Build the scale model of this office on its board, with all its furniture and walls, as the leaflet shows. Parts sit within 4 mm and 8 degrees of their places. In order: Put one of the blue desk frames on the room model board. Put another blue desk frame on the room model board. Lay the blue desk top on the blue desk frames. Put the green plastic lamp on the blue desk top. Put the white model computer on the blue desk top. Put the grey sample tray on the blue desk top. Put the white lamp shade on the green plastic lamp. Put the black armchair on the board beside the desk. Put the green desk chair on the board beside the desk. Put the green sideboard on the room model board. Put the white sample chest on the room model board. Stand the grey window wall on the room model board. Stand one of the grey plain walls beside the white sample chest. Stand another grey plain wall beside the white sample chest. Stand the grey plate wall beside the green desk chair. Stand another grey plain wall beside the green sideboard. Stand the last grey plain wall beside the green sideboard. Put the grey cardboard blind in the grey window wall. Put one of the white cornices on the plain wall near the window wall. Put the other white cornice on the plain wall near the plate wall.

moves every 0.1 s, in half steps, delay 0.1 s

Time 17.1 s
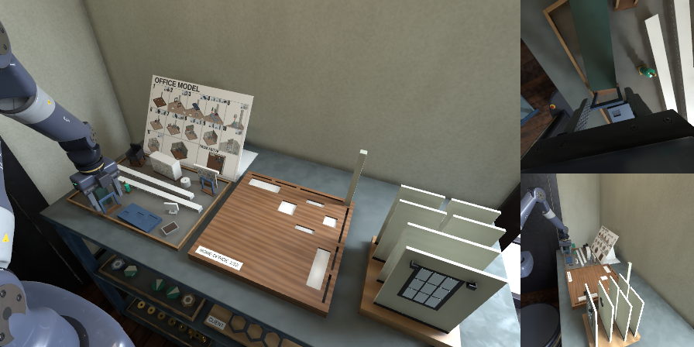C540 R383655400500600500554500584064e394526354

hold
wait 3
R500500500
hold
hold
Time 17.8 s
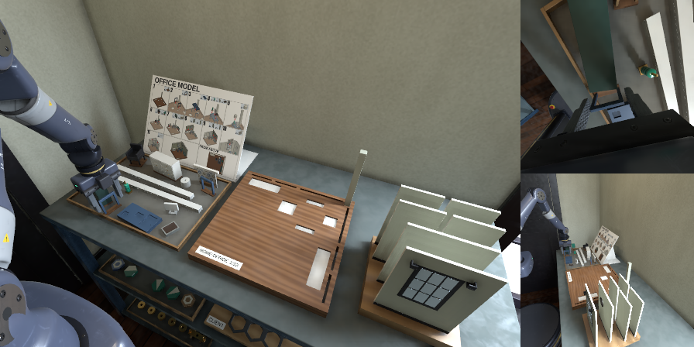C540 R383656400500600500554500584064e394526355

hold
R500498498500500500496
hold
R502498498500500500496
R502498498500500500496
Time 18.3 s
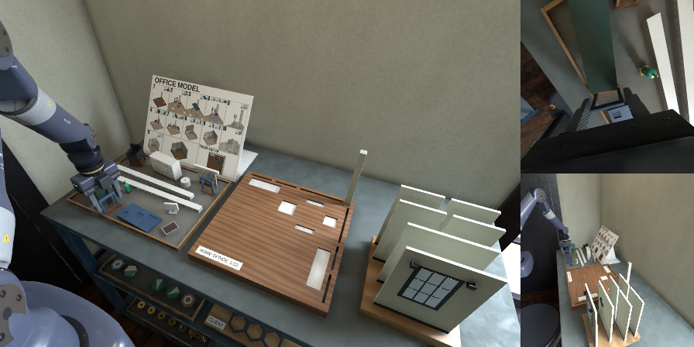C540 R383656400500600500554500584056e394526355

R500498498500500500496
R500498498500500500496
R502498498500500500496
R502498498500500500496
